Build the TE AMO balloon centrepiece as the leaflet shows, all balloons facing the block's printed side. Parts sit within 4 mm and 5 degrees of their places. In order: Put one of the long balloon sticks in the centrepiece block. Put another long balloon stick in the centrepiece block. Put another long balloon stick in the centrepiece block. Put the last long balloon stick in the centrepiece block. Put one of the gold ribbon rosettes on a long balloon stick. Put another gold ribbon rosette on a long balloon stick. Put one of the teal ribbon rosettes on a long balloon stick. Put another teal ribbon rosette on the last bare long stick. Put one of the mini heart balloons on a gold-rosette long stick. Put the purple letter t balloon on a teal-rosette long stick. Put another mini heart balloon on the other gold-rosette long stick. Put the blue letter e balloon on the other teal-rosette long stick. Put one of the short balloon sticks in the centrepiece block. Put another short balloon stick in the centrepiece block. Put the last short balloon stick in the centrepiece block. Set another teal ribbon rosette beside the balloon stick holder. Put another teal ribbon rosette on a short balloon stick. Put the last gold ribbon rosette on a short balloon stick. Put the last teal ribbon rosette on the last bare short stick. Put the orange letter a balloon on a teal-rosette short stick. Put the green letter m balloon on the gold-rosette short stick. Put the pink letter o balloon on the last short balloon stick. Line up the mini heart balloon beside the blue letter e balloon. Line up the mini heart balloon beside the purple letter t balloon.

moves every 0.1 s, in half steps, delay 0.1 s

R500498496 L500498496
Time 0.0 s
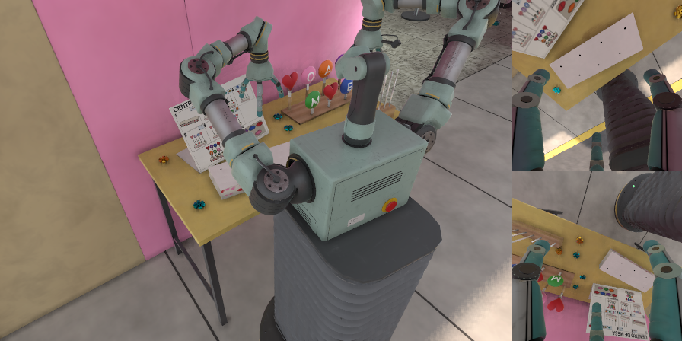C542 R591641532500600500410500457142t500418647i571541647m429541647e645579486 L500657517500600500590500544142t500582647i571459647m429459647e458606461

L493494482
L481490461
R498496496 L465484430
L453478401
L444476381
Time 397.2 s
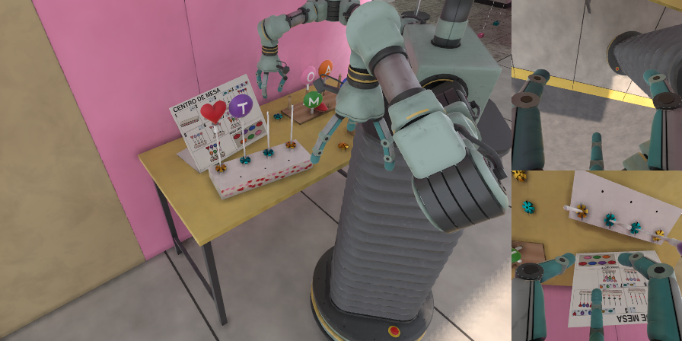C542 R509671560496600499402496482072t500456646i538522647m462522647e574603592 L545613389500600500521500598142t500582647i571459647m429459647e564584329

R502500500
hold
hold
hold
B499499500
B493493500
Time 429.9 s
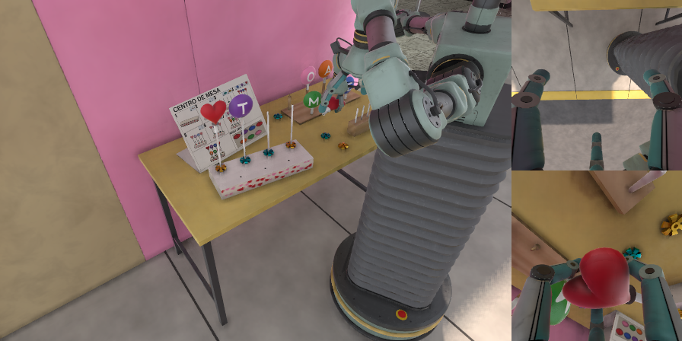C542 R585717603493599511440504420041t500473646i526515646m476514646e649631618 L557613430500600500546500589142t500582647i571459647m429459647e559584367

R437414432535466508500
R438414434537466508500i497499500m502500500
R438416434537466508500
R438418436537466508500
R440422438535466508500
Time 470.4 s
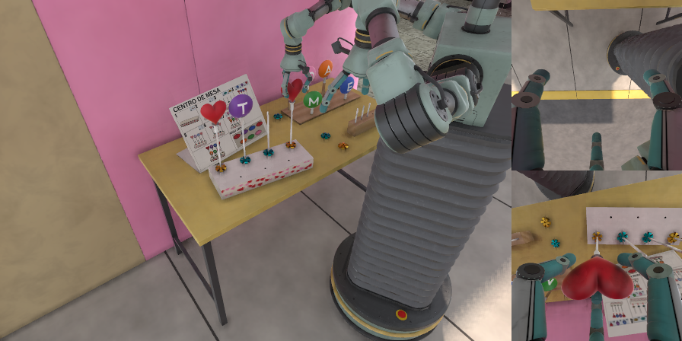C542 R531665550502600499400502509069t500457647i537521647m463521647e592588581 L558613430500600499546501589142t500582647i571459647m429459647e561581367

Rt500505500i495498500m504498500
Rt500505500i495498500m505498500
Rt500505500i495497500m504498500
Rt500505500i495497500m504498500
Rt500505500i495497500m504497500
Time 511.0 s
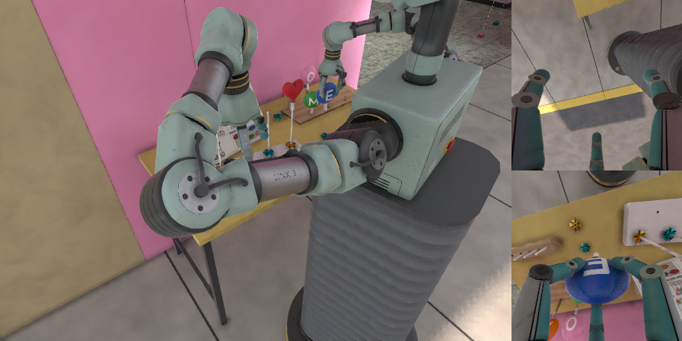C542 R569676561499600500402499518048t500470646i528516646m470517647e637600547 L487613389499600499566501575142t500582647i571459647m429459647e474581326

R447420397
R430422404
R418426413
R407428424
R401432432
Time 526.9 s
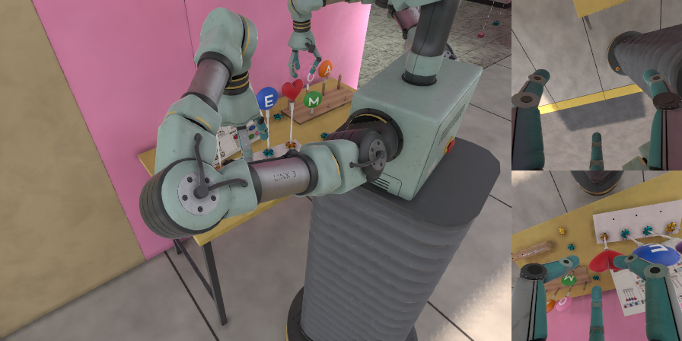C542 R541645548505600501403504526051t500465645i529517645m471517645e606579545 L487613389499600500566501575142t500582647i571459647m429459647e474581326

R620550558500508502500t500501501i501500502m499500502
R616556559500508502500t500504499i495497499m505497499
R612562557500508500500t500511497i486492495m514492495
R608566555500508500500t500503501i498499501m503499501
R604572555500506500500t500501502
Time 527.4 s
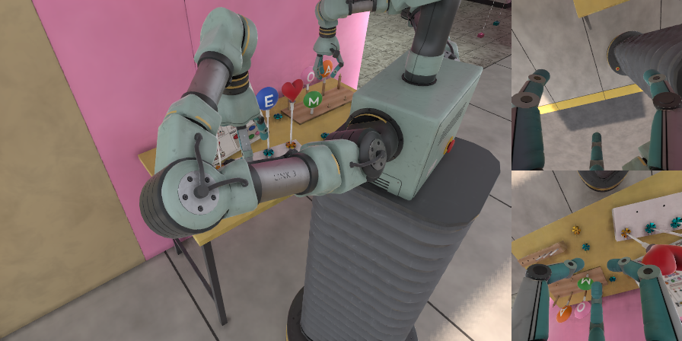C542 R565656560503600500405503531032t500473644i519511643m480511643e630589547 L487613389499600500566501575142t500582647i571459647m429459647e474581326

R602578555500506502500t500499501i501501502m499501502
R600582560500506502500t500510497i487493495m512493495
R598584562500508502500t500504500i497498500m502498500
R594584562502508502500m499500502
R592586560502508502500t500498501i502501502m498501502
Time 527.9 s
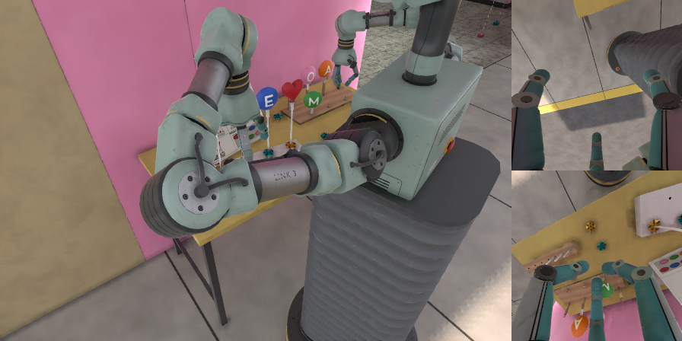C542 R587675573502600499407502536026t500477646i517510645m482510645e649603544 L487613389499600500566501575142t500582647i571459647m429459647e474581326

R590588558502506502500t500508497i490494496m510494496
R588590556500506502500t500502500i498499500m503498499
R586592557500506502500t500508498i491495496m510494496
R582588559502508502500t500497502i507504503m494504503
R572576551t500497502e492520505
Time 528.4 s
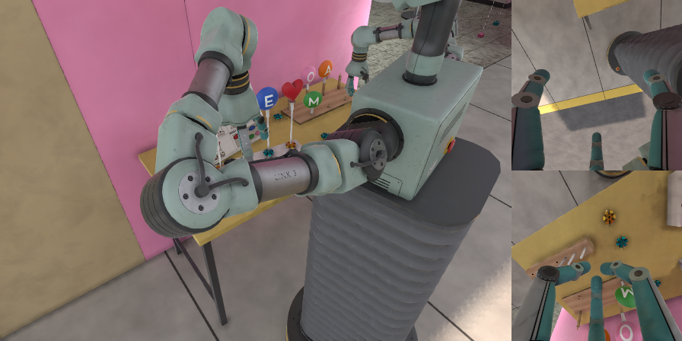C542 R603692584501600499408501540013t500482644i511507643m489506643e654609542 L487613389499600500566501575142t500582647i571459647m429459647e474581326

R557558542502504502500m492505503
R536534526
R521516511502502500500
R508502501
hold
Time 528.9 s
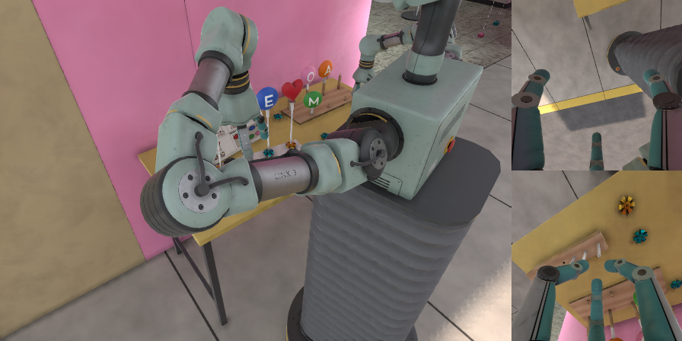C542 R612702591500600500409500542028t500478647i519511646m481511646e653612542 L487613389499600499566501575142t500582647i571459647m429459647e474581326

hold
R500496498
hold
hold
R496496496
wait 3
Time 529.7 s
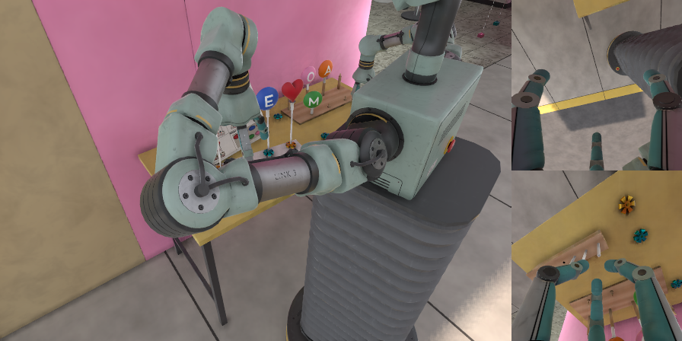C542 R612702591500600500410500543028t500478647i519511646m481511646e653612542 L487613389499600499566501575142t500582647i571459647m429459647e474581326

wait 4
R498516494500502500500
R495536492500504500500
R495558492500506500500
R495570492
R498578494
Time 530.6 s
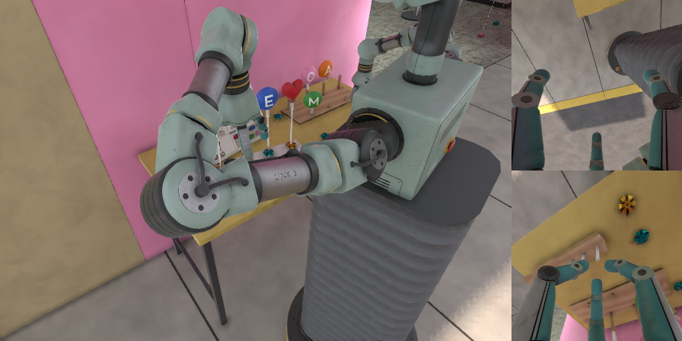C542 R611708590500600500411500545028t500478647i519511646m481511646e650615544 L487613389499600499566501575142t500582647i571459647m429459647e474581326

R500580496
R500574496
R500564496
R502540496
R502520498
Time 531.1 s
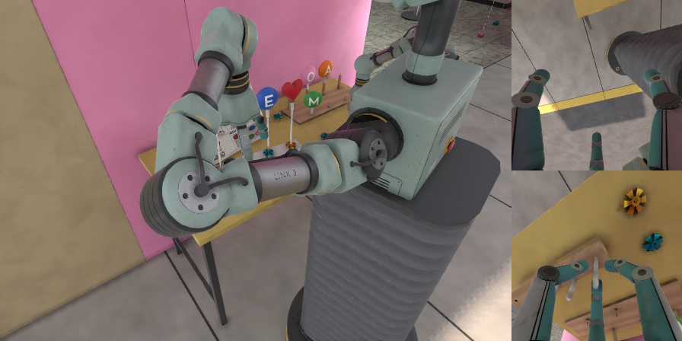C542 R611723590500600500411500545028t500478647i519511646m481511646e644621545 L487613389499600499566501575142t500582647i571459647m429459647e474581326

hold
Rt500505500i497498500m503498500
Ri496498500m504498500
Rt500506500i496498500m504498500
Rt500505500i496498500m504497500
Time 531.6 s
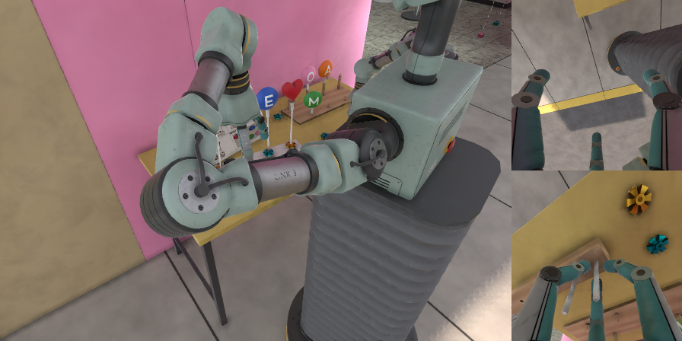C542 R611726590500600500411500545021t500482647i516510647m484510647e643622545 L487613389499600499566501575142t500582647i571459647m429459647e474581326

Rt500505500i496497500m504497500
Rt500505500i496497500m504497500
Rt500505500i496497500m504498500
Rt500505500i495498500m505498500
Rt500501500i495498500m505498500
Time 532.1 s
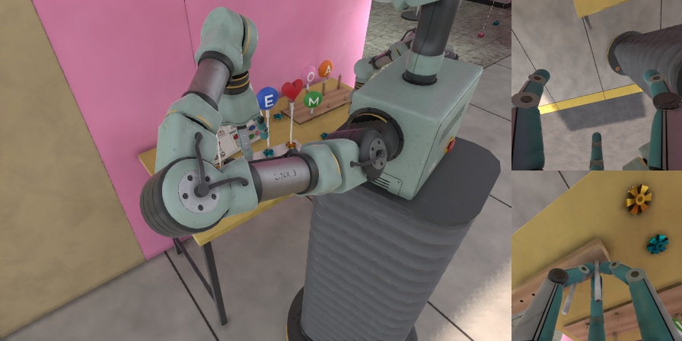C542 R611726590500600500411500545008t500489647i511506647m489506647e643622545 L487613389499600499566501575142t500582647i571459647m429459647e474581326

Ri499500500m505497500
Ri500500499m505497500
Rt500504498i496498498m502499499
Ri495497498
hold
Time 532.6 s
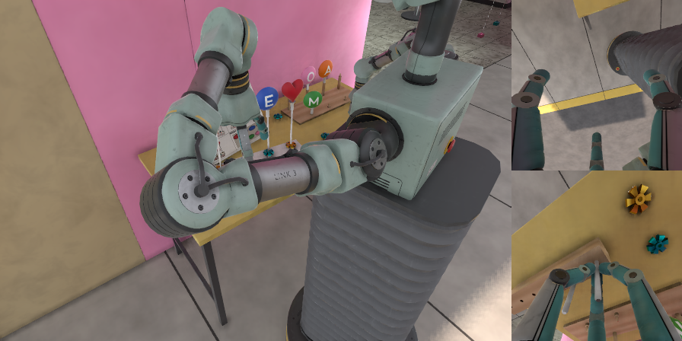C542 R611726590500600500411500545003t500490647i510506647m494504647e643622545 L487613389499600499566501575142t500582647i571459647m429459647e474581326

hold
R500478498m501499499
R500458498i497497498
R502436500e520464499
R502422498
R498412496
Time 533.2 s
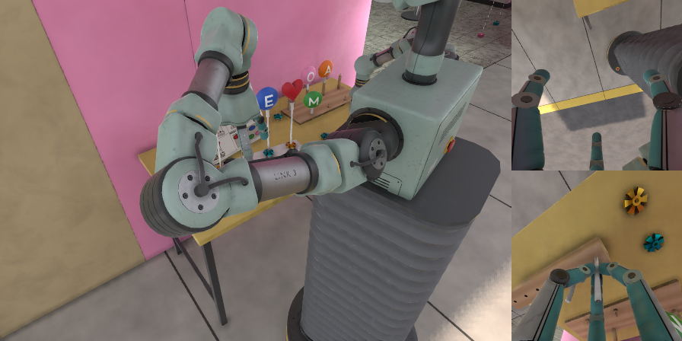C542 R611721590500600500411500545003t500490647i509506647m493504646e645620545 L487613389499600499566501575142t500582647i571459647m429459647e474581326

R493412492
R483424485
R477442481
R479464483
hold
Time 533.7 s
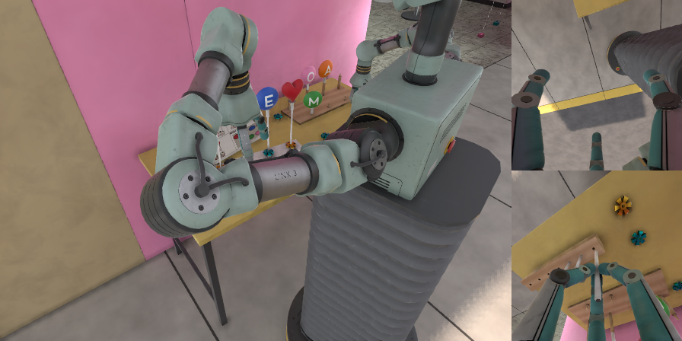C542 R609705588500600500411500545003t500490647i509506647m493504646e651613543 L487613389499600499566501575142t500582647i571459647m429459647e474581326

hold
hold
hold
hold
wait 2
R482498477500502500500
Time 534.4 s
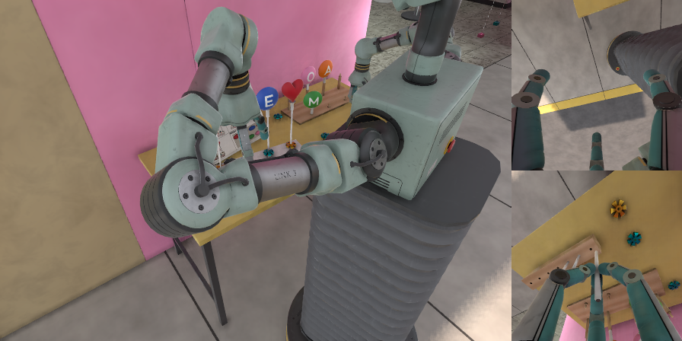C542 R607703587500600500411500545003t500490647i509506647m493504646e651612543 L487613389499600499566501575142t500582647i571459647m429459647e474581326

R461502456
R437504430
R420506413500502500500
R409508402e461496515
R405508396500504500500e445494520
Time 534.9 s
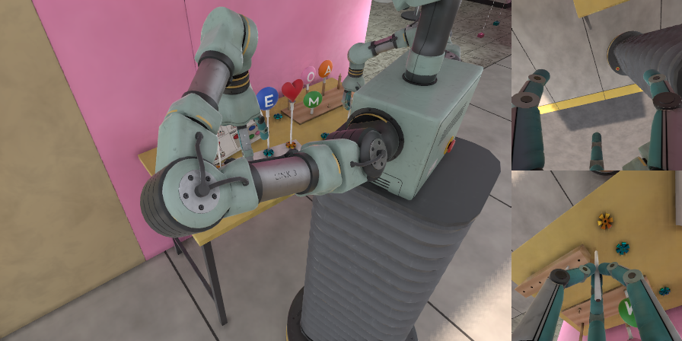C542 R597705577500600500411500546003t500490647i509506647m493504646e650612544 L487613389499600499566501575142t500582647i571459647m429459647e474581326

R401506396
R401504398498504500500
R399500398498504502500
R397498396
R395498397500504502500
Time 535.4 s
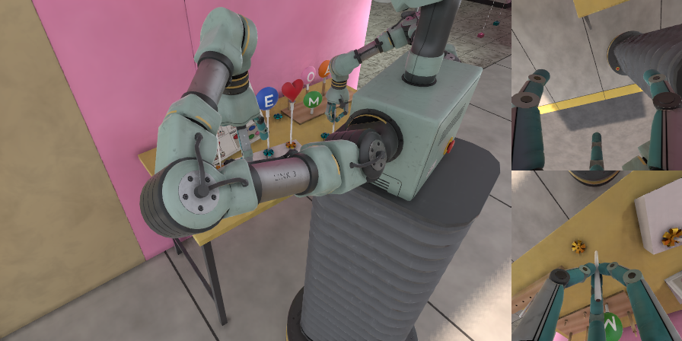C542 R576706557500600500413500548003t500490647i509506647m493504646e638611548 L487613389499600499566501575142t500582647i571459647m429459647e474581326

R393498401
R393496403500504500500
R392494405e370496500
R392494407500504500500e365496493
R390494409500504502500e365496485
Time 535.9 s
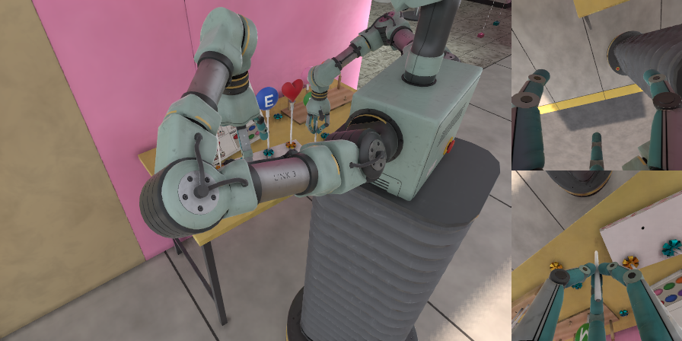C542 R553706537500600500414500550003t500490647i509506647m493504646e615611550 L487613389499600499566501575142t500582647i571459647m429459647e474581326

R388492411500504502500
R386490415498504502500
R385488419498504502500
R385488421500504500500
R381488426500504500500
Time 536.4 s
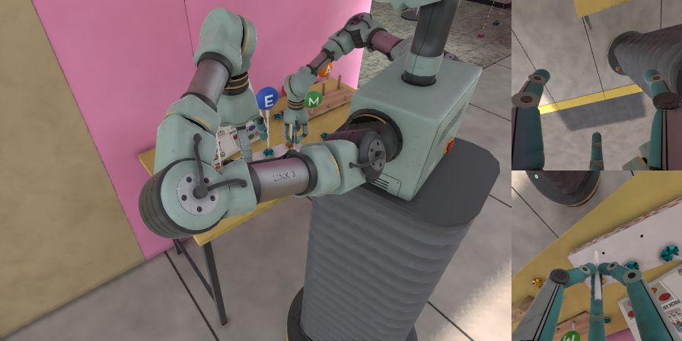C542 R529705520500600500415500553003t500490647i509506647m493504646e588610546 L487613389499600499566501575142t500582647i571459647m429459647e474581326

R377490430500504500500
R374494436500506502500
R370496442
R367500455500506502500
R365502465
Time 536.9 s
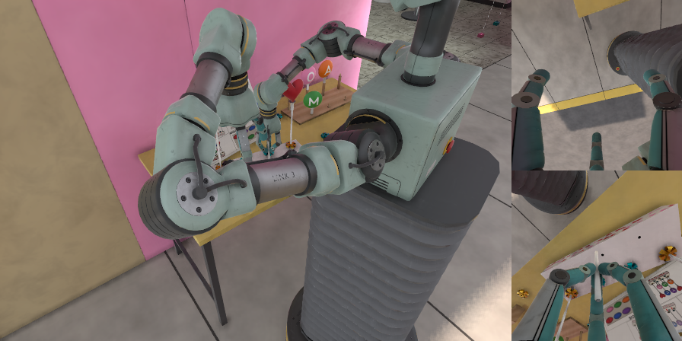C542 R503704507500600500417500556003t500490647i509506647m493504646e563612534 L486613388499600500566501575142t500582647i571459647m429459647e474581326

R368508475500504502500
R379512484500504502500
R411526490
R446536496
R478532501
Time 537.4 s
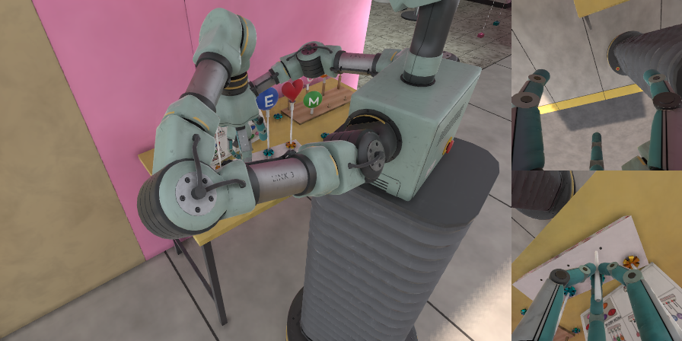C542 R478707503500600500419500558003t500490647i509506647m493504646e545620515 L486613388499600500566501575142t500582647i571459647m429459647e474581326

R494518502
hold
hold
hold
hold
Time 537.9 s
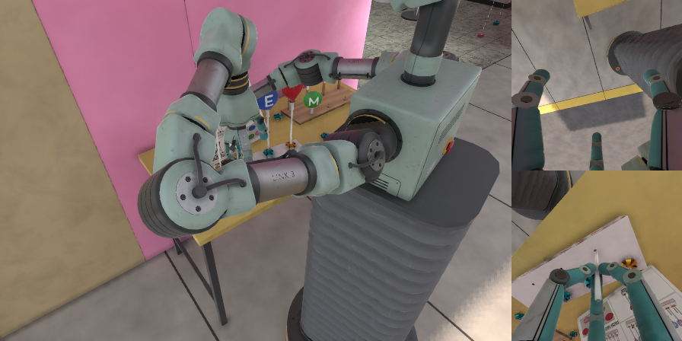C542 R476711504499600500419500558003t500490647i509506647m493504646e542625511 L487613389499600499567501575142t500582647i571459647m429459647e474581326

hold
hold
R506496502
hold
R506496502
hold
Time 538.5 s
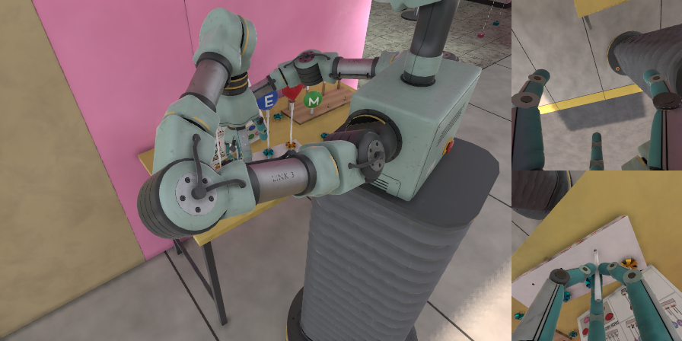C542 R476711504499600500419500558003t500490647i509506647m493504646e542625511 L487613388499600500566501575142t500582647i571459647m429459647e474581326

hold
hold
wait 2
R506508500
R508518499
R508526499
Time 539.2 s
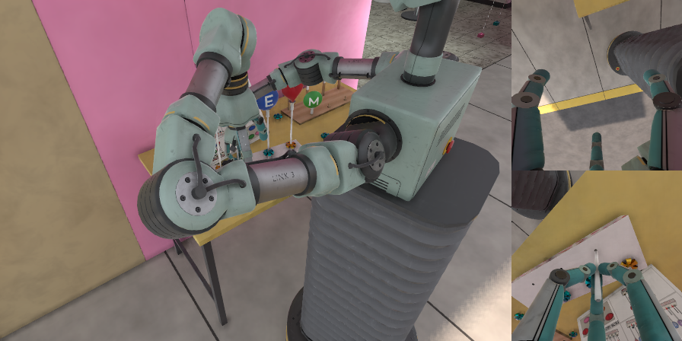C542 R477712504499600500419500558003t500490647i509506647m493504646e543626511 L487613388499600500566501575142t500582647i571459647m429459647e474581326

R506524500
R504516500
hold
hold
hold
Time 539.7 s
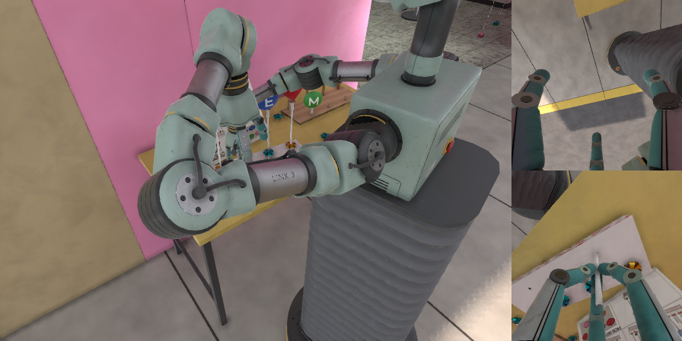C542 R477715504499600500419500558003t500490647i509506647m493504646e542628510 L487613388499600500566501575142t500582647i571459647m429459647e474581326

hold
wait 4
R506514500
R506528500500500502500
R508538497
R506538498
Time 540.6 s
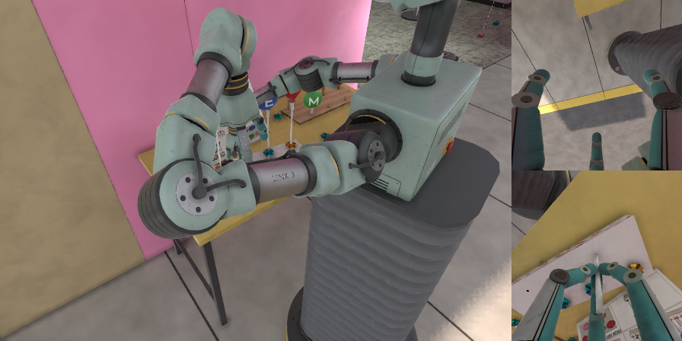C542 R477718504499600500419499558003t500491647i509506647m493504646e542630509 L487613388499600500566501575142t500582647i571459647m429459647e474581326

R506532500502500502500i496498498m502500499
R506526500
R504516500
hold
hold
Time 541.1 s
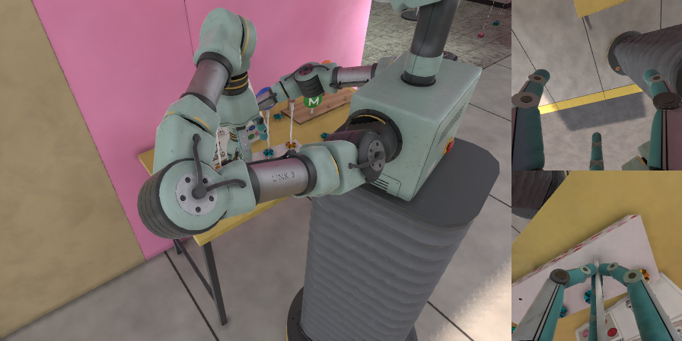C542 R477723504498600501419498558003t500491647i509507647m492505646e543634507 L487613388499600500566501575142t500582647i571459647m429459647e474581326

hold
R506500500
hold
hold
hold
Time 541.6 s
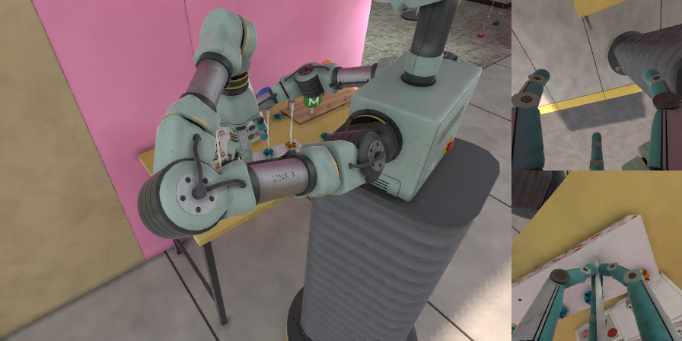C542 R477724504498600501419498558003t500491647i508507647m492505646e543634507 L487613388499600500566501575142t500582647i571459647m429459647e474581326

R504500500t500501499i498498499
Rt500501500i499499500m501500500
R504498500t500499500i501500500m499500500
R504486498t500498500i501501500m498501500
R504472498
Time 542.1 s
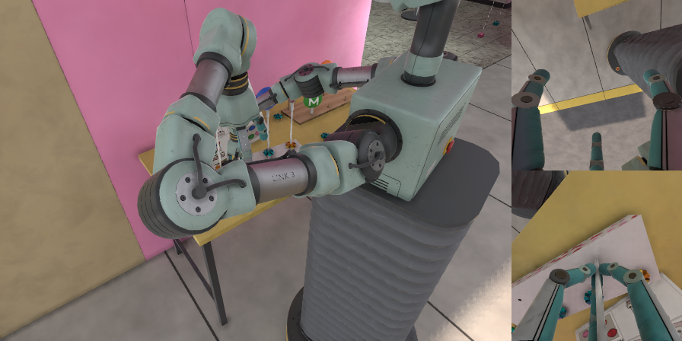C542 R477724504498600501419498558005t500490647i509507647m492505647e543634507 L487613388499600500566501575142t500582647i571459647m429459647e474581326

R504460498
R504456500e495468508
R504456500i500499500
R504460500
R504470500
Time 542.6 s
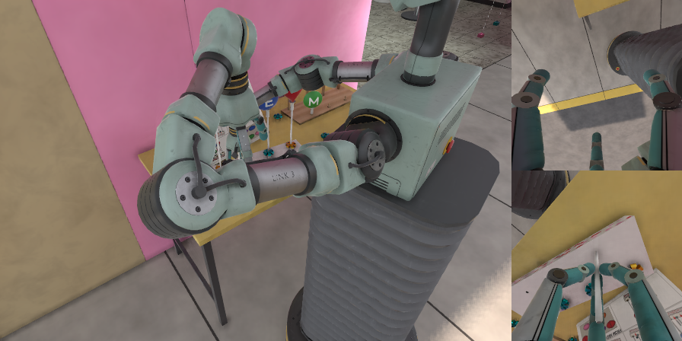C542 R477717503498600501419498558007t500488647i510507647m491506646e543629510 L487613388499600500566501575142t500582647i571459647m429459647e474581326

Ri500499500m499500500
hold
Rt500504500i497497500m503498500
Rt500505500i496497500
R504496500t500505500i495497500m504498500
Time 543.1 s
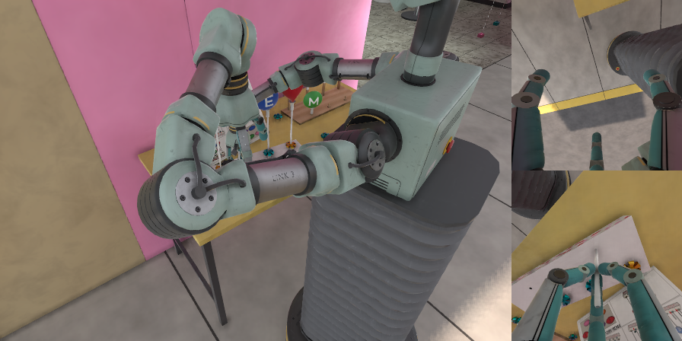C542 R477714503498600501419498558005t500490647i509506647m491505647e543626511 L486613388499600500566501575142t500582647i571459647m429459647e474581326

R504488500t500502499i496498498m503498498
R504480500t500503497i495497496m505497496
R504480502
Rt500503498i496497497m504498498
R504492502
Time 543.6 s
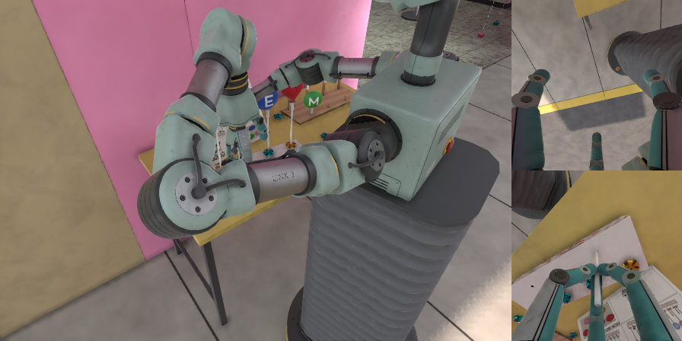C542 R477712503498600501419498558003t500490646i508505647m491505646e543625512 L487613388499600500566501575142t500582647i571459647m429459647e474581326

hold
hold
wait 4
R505504508
R505508512
R505508512
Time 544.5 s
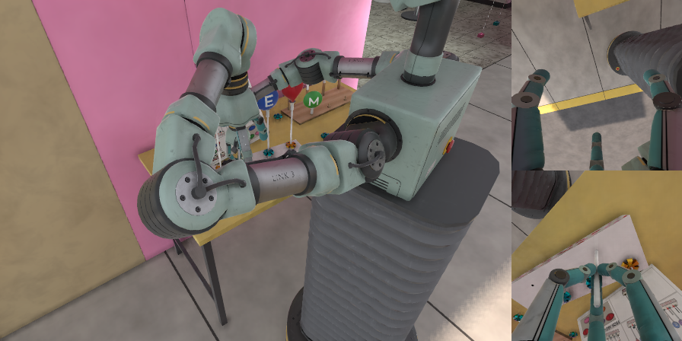C542 R477712504498600501419498558003t500490646i508505647m491505647e543625512 L487613388499600500566501575142t500582647i571459647m429459647e474581326

R505504508
hold
hold
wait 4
R504504498i497497498
R504512496
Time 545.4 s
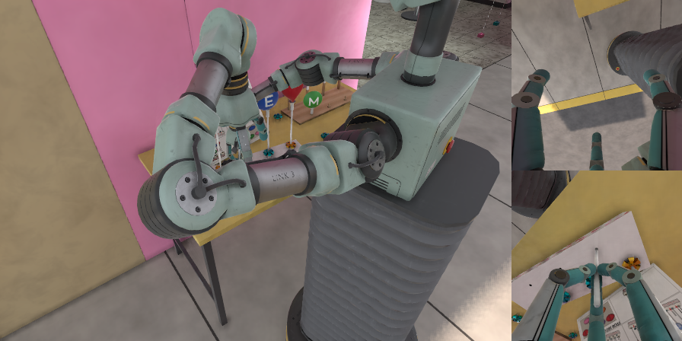C542 R477713505498600501419498558003t500490646i508505647m491505647e543626512 L487613388499600500566501575142t500582647i571459647m429459647e474581326

R504518496
R502518498
R502512498
hold
hold
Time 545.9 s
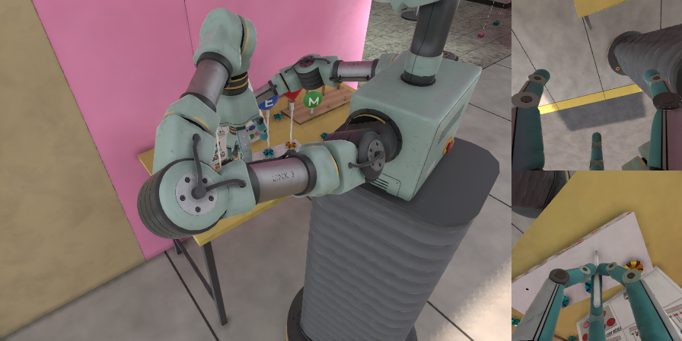C542 R477717505498600501419498558003t500490646i508505647m491505647e543629510 L486613388499600500566501575142t500582647i571459647m429459647e474581326

hold
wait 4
R504510498504500500500
R502524494508500499500
R501532492510500497500
R502532494510500497500
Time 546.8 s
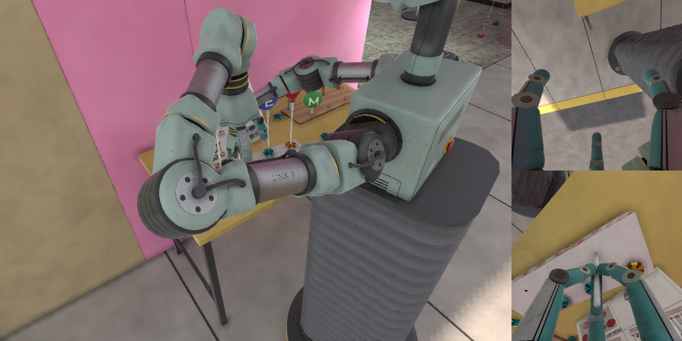C542 R477719504499600502419497558003t500490646i508505647m491505647e542630509 L487613388499600500566501575142t500582647i571459647m429459647e474581326

R504528496
R506524498
hold
R506506500
hold
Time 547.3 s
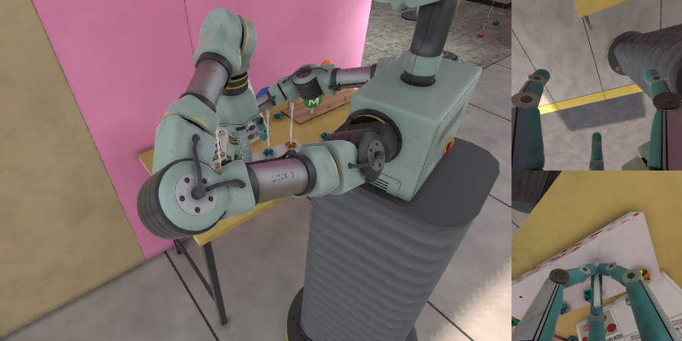C542 R477725504500600507419496558003t500490646i508505646m491505646e541634504 L486613388499600500566501575142t500582647i571459647m429459647e474581326

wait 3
Rm505499498
hold
hold
Rt500501499i499499499m502499498
Rt500499500i499500500m500499500
Rt500498500i501501500m498501500
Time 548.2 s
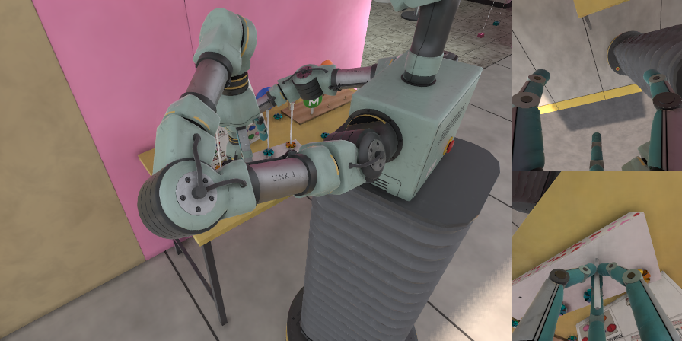C542 R477725504500600507419496558004t500490646i508505646m492505646e541635504 L487613388499600500566501575142t500582647i571459647m429459647e474581326

Rt500497500i502501500m497501500
R504498500t500496500i504502500m496502500
Rt500492500i507504500m493504500
Rt500491500i509505500m492505500
hold
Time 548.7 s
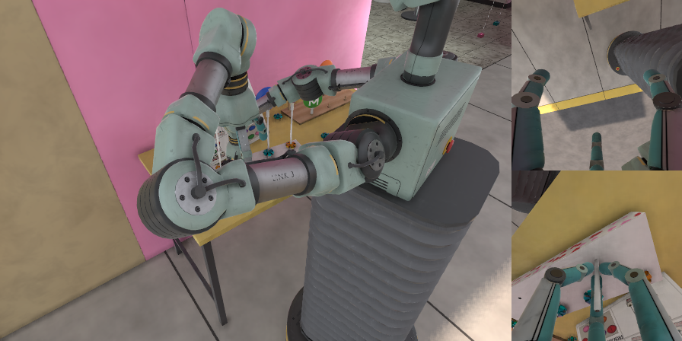C542 R477725504500600507419496558013t500485646i512507646m487507646e541635504 L486613388499600500566501575142t500582647i571459647m429459647e474581326

hold
hold
R504482498
R504458496
R506430496
